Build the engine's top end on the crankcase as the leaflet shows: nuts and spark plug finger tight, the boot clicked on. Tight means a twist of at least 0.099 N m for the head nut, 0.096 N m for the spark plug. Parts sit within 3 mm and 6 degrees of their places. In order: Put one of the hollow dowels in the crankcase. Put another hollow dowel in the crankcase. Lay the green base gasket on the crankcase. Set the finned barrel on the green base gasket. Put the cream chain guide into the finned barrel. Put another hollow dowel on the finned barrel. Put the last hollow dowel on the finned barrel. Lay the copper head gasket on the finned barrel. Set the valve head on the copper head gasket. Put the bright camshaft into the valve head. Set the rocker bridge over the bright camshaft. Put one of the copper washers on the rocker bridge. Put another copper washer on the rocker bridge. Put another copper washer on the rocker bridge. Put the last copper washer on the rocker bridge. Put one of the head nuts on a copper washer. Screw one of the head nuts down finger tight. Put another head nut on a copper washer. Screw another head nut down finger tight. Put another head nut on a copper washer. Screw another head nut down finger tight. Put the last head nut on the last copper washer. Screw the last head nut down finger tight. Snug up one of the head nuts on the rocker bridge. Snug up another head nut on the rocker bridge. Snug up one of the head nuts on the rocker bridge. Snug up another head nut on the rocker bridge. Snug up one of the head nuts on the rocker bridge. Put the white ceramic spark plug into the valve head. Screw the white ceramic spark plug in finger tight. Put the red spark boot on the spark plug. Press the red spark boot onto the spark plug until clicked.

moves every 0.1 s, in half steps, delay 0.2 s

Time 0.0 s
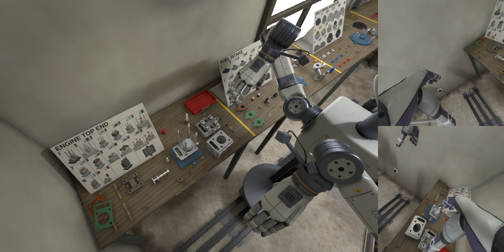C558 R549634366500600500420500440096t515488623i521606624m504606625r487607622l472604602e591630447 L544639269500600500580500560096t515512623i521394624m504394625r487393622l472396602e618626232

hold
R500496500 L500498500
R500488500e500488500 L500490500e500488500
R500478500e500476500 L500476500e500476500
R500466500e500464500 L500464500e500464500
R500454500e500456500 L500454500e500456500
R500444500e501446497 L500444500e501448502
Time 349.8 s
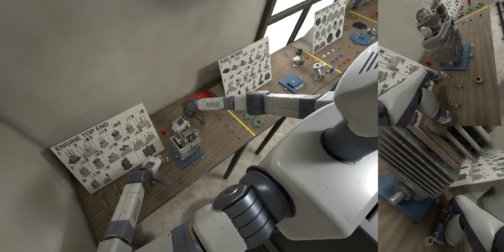C558 R482741382500600500420500439007t518528607i519555608m507543574r490540566l479539560e569658377 L456720321500600500478500403082t515502624i524405625m506405625r490460566l479461559e448635225

R501502501t500506498i500498498m500500497r500500497l501500497
Rt500505498m500500497
Rt500503498m500500497r500500497l501501497
Ri501495498m500500497r500500497l500500497
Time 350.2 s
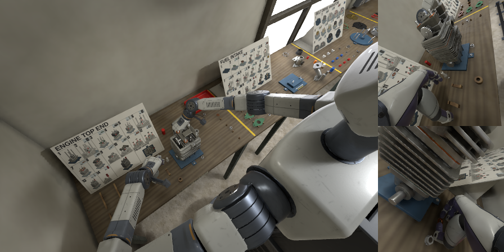C558 R482741382500600500420500439006t518529607i519556608m507543573r490540565l479539558e569658377 L456720321499600500478500403082t515502624i524405625m506405625r490460566l479461559e448635225

hold
Rm500500497r500500497l500500498
R500502500
Rm500500497r499501498l500501499
hold
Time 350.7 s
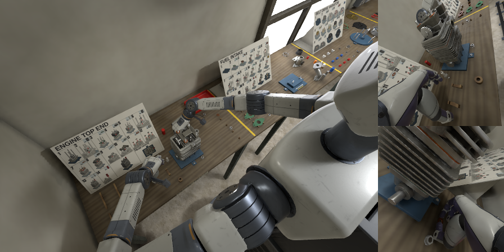C558 R482740382500600500420500439005t518530607i519557608m507543569r491540561l479539554e569658377 L456720321500600500478500403082t515502624i524405625m506405625r490460566l479461559e448635225

hold
Rm500501499r500501499l500501499
R500500500
R500498500
R499496499
R499492499
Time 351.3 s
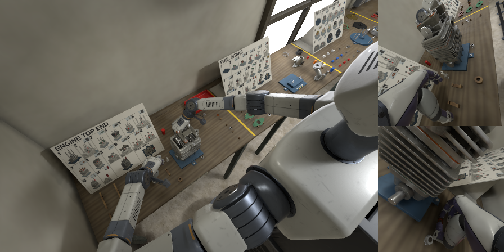C558 R482740382500600500420500439006t518530607i519557608m507544565r490542558l478541552e569658377 L456720321500600500478500403082t515502624i524405625m506405625r490460566l479461559e448635225

R500488500
R500484500
R500482500
R499482501
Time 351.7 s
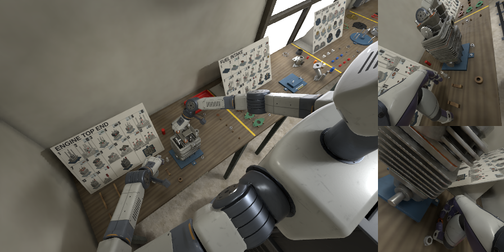C558 R482739382500600500420500439006t518530607i519557609m507544565r490542558l478541552e570658378 L456720321500600500478500403082t515502624i524405625m506405625r490460566l479461559e448635225

R500484503
R499488501
R500492500
hold
